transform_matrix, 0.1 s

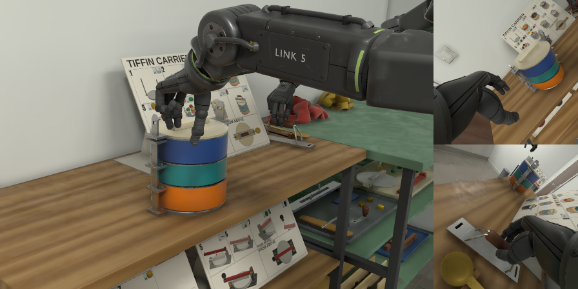R 451 -458 61, 0 0 -100, 41 91 0, 18, tips 13 24 104, 20 54 105, 5 54 105, -8 35 48, -18 34 43. L 557 246 214, 15 -13 -98, -74 65 -19, 46, tips 13 -10 105, 20 -69 105, 6 -69 105, -8 -34 56, -18 -33 50. Base. Camera 366 941 414, 19 -94 -29, -98 -21 3
right matrix: -0.913 0.409 0.003 0.451 0.409 0.913 -0.002 -0.458 -0.004 -0.001 -1.000 0.061; gripper: 0.018; thumb: 0.013 0.024 0.104; index: 0.020 0.054 0.105; middle: 0.005 0.054 0.105; ring: -0.008 0.035 0.048; little: -0.018 0.034 0.043
left matrix: -0.662 -0.735 0.145 0.557 -0.750 0.650 -0.126 0.246 -0.002 -0.192 -0.981 0.214; gripper: 0.046; thumb: 0.013 -0.010 0.105; index: 0.020 -0.069 0.105; middle: 0.006 -0.069 0.105; ring: -0.008 -0.034 0.056; little: -0.018 -0.033 0.050
base: 0.000 0.000 0.000

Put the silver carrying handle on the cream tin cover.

right matrix: -0.913 0.408 0.003 0.451 0.408 0.913 -0.002 -0.458 -0.004 -0.001 -1.000 0.069; gripper: 0.003; thumb: 0.013 0.036 0.101; index: 0.019 0.048 0.104; middle: 0.005 0.048 0.103; ring: -0.009 0.035 0.047
left matrix: -0.662 -0.735 0.146 0.557 -0.750 0.650 -0.127 0.246 -0.002 -0.193 -0.981 0.214; little: -0.017 -0.033 0.050
